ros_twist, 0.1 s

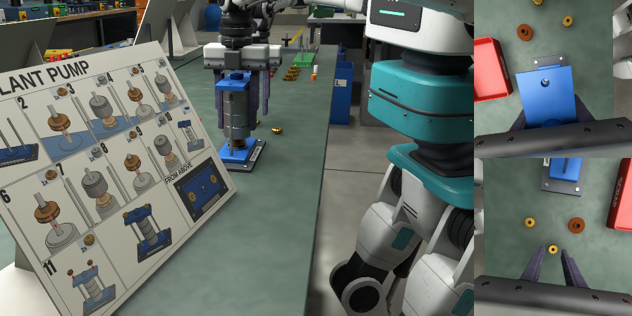R 358 -285 43, 0 0 -100, 92 -38 0, 40. L 445 -67 75, 0 0 -100, -92 38 0, 58. Base. Camera 614 889 363, -16 -92 -36, -98 17 0

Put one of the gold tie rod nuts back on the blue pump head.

right_twist: {linear: {x: 0.000, y: 0.000, z: 0.000}, angular: {x: 0.00, y: 0.00, z: 0.00}}
right_gripper: {position: 0.040}
left_twist: {linear: {x: 0.000, y: 0.000, z: -0.067}, angular: {x: 0.00, y: 0.00, z: 0.00}}
left_gripper: {position: 0.048}
cmd_vel: {linear: {x: 0.000, y: 0.000}, angular: {z: 0.00}}
